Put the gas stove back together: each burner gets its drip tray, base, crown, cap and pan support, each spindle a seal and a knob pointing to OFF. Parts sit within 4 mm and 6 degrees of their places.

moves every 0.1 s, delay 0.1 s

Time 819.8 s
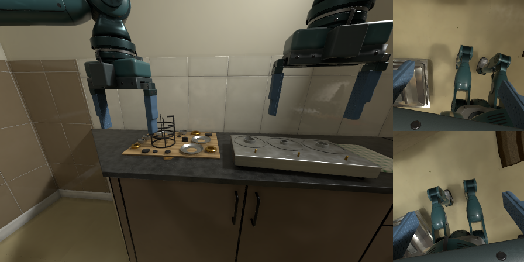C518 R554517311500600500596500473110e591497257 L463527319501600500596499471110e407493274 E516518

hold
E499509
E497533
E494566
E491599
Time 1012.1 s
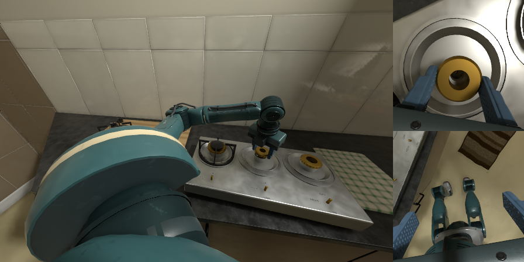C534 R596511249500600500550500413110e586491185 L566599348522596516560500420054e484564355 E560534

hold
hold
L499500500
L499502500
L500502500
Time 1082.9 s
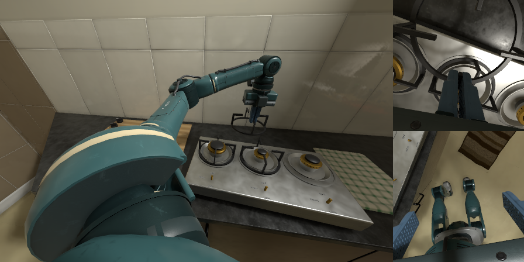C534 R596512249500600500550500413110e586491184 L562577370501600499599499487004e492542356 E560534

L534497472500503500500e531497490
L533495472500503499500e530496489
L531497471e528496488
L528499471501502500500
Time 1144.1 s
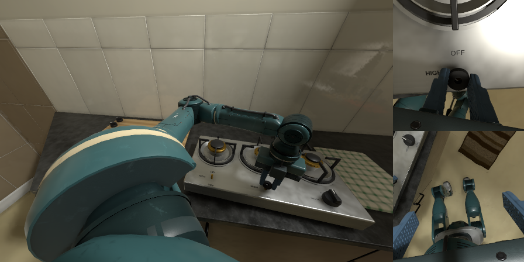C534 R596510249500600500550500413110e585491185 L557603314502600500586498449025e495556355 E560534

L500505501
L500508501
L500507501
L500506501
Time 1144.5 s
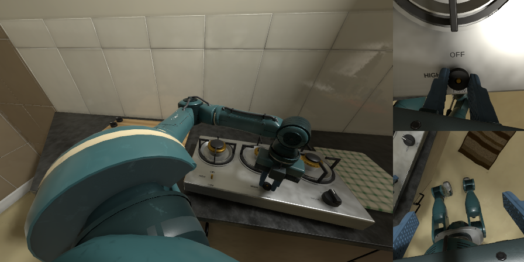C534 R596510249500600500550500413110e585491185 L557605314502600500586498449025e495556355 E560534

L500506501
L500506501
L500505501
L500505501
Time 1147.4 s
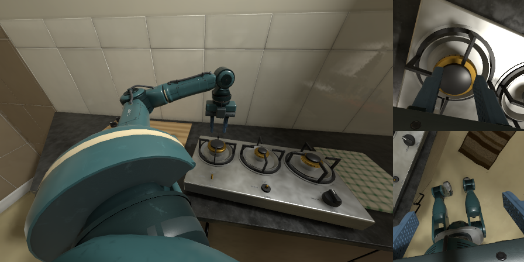C534 R596510249500600500550500413110e585491185 L520585367501600500600499491040e450548353 E560534

L456503528501492500500
L455505527501492500500
L456507528500493500500
L457510529500493500500e481500489
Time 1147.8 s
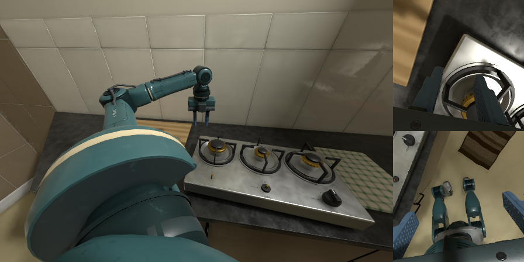C534 R596510249500600500550500413110e585491185 L502586381501600500600499503040e437546347 E560534

L458511529500493501500
L458513527500493501500
L458514525500493500500
L459515523501494500500
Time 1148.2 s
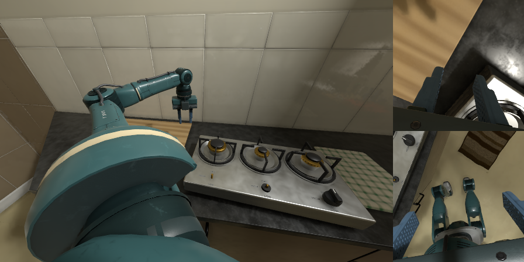C534 R596509249500600500550500413110e585490185 L483591393501600499599499514040e430545342 E560534

L462514521501495500500
L472511517500496501500
L483507512500497501500
L493504506
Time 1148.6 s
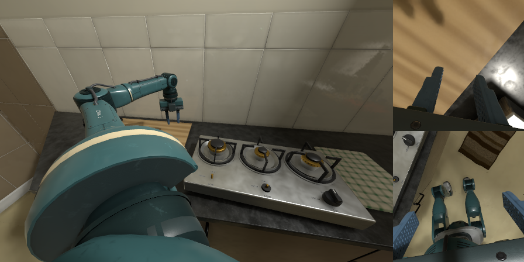C534 R596509249500600500550500413110e585490185 L469596401501600500598499521040e427544340 E560534

hold
hold
hold
B498501499
B492505497
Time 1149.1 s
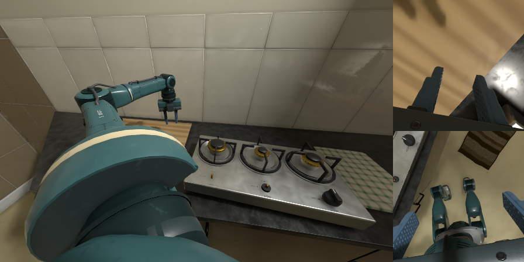C534 R596509249500600500550500413110e585490185 L466597404500600500597500523040e428544340 E560534

B483510493
B474516489
B466520485
B459524482
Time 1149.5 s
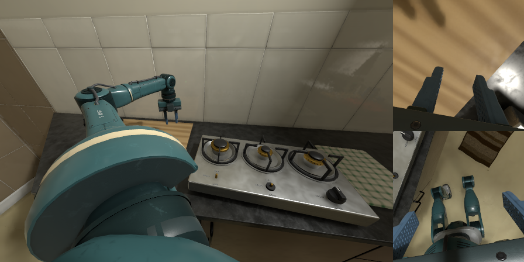C534 R596509249499600500550500413110e584490185 L466597403500600500597500523040e427544340 E560534

B453528480
B448532478
B445534477
B444535475
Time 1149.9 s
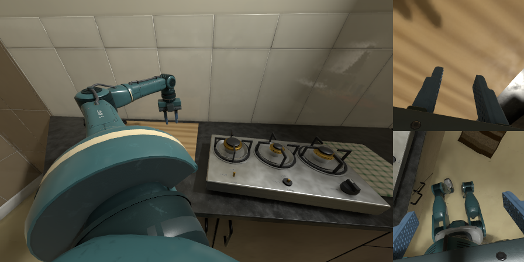C534 R596509249500600500550500413110e585490185 L466597404500600500597500523040e427544340 E560534

B443535475
B444534476
B446533477
B450530478
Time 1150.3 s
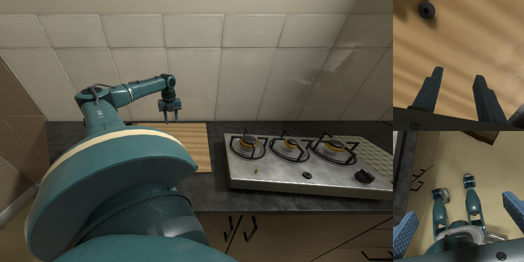C534 R596509249500600500550500413110e585490185 L466597404500600500597500523040e428544340 E560534

B455527480
B461524483
B467520486
B475515489
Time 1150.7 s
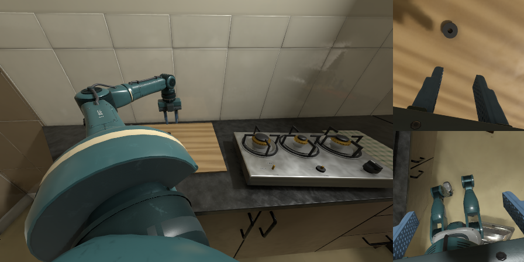C534 R596509249500600500550500413110e585490185 L466597404500600500597500523040e428544341 E560534

B484509493
B493504497
hold
hold
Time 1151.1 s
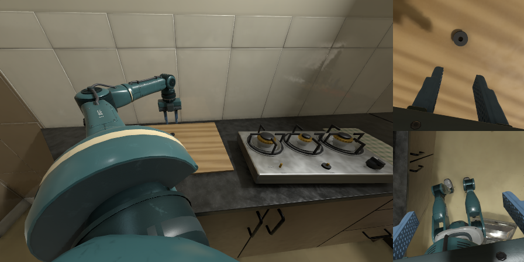C534 R596509249500600500550500413110e585490185 L466597404501600500597500523040e428544340 E560534

hold
hold
L499506502
L498513506
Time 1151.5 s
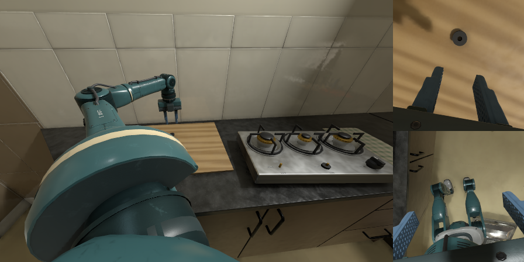C534 R596509249500600500550500413110e585490185 L466597404500600500597500523040e428544340 E560534

L495523510
L492530513
L493531513501500499500
L496528510
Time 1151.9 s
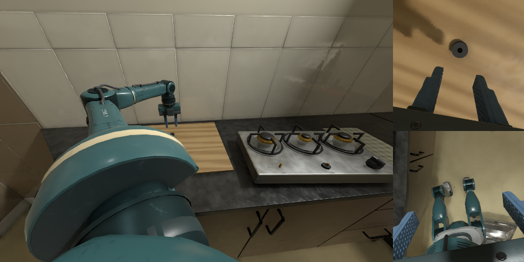C534 R596509249500600500550500413110e585490185 L464607407500600500597500523040e430545342 E560534

L498521506
L500515502
L500510500
L500506500
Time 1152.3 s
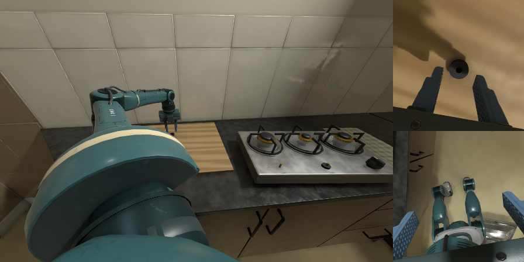C534 R596509249500600500550500413110e585490185 L463616410501600500597499523040e433546344 E560534

L500503500
hold
hold
hold
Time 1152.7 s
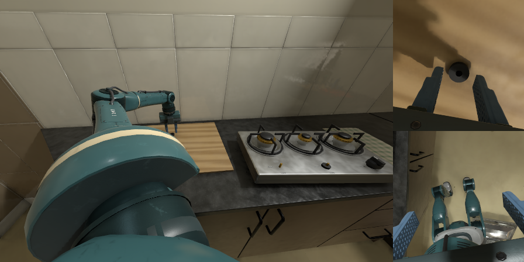C534 R596509249500600500550500413110e585490185 L463618410501600501597499523040e433546344 E560534

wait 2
L500501501
L499502501
L499504501
L500505501
L500506500
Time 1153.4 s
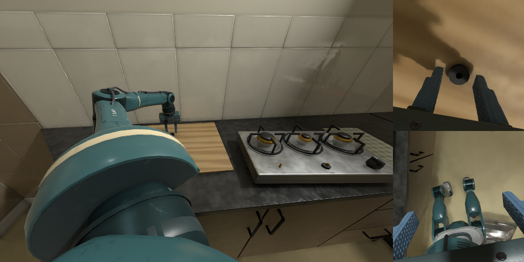C534 R596509249500600500550500413110e585490185 L462619411501600501597499523040e433546345 E560534

L500506500
L500504500
L500502500
L499501500
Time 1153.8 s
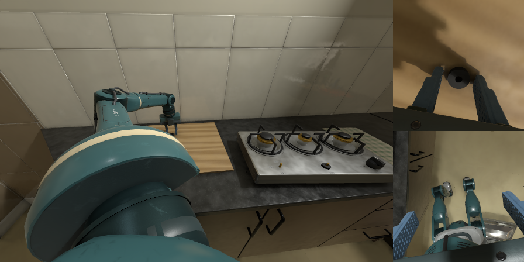C534 R596509249500600500550500413110e585490185 L463622411501600501597499523040e434546345 E560534

hold
hold
L500500500500501500492
hold
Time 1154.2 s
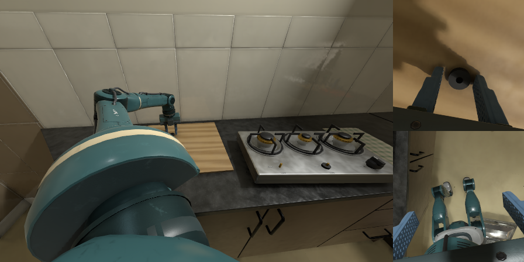C534 R596509249500600500550500413110e585490185 L462622411501600501597499522040e434546345 E560534

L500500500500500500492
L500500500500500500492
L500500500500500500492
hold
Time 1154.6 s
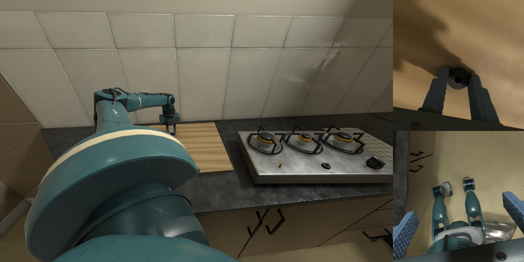C534 R596509249500600500550500413110e585490185 L462622411501600501598499522026e434546345 E560534

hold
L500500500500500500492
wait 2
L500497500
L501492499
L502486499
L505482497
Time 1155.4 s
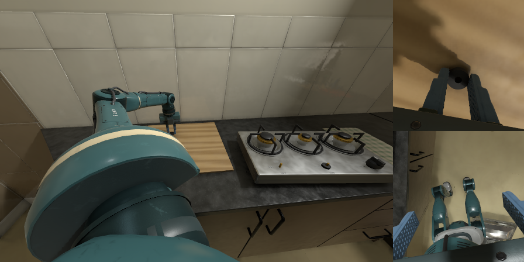C534 R596509249500600500550500413110e585490185 L463619411501600501598499522026e434546345 E560534

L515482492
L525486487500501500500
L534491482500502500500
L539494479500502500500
